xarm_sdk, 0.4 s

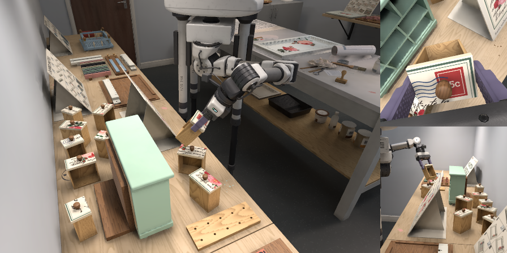R 675 58 245, -3 -60 -80, -100 8 -2, 74. Base. Camera 1406 208 718, -81 -20 -55, -24 97 0
arm.set_servo_cartesian([674.6, 57.6, 245.3, -178.2, -37.2, -95.5])
arm.set_gripper_position(574)
base.move(0.0, 0.0, 0.0)

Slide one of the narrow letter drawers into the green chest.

arm.set_servo_cartesian([658.8, 27.2, 245.8, -177.2, -48.5, -84.8])
arm.set_gripper_position(497)
